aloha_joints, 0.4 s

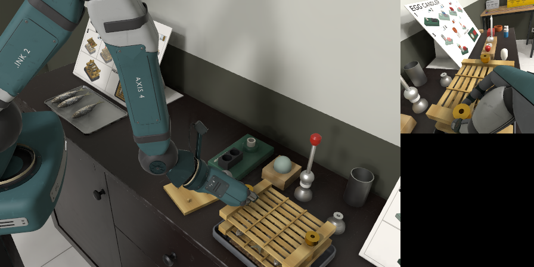R joints 5 34 140 -46 68, 544 -9 964, 55 51 -66, 58 -80 -13, 12, tips 15 27 124, 15 64 125, 7 44 63. Torso joints 708. Base. Camera 342 -625 1597, 12 79 -60, 99 -15 1
[0.096, 0.587, 2.443, -0.811, 1.195, 0.13, 0.015, 0.027, 0.124, 0.015, 0.064, 0.125, 0.007, 0.044, 0.063, 0.708, 0.000, 0.000, 0.000]

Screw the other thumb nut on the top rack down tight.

[0.098, 0.644, 2.458, -0.957, 1.273, 0.00, 0.018, 0.043, 0.120, 0.017, 0.051, 0.121, 0.007, 0.044, 0.063, 0.708, 0.000, 0.000, 0.000]
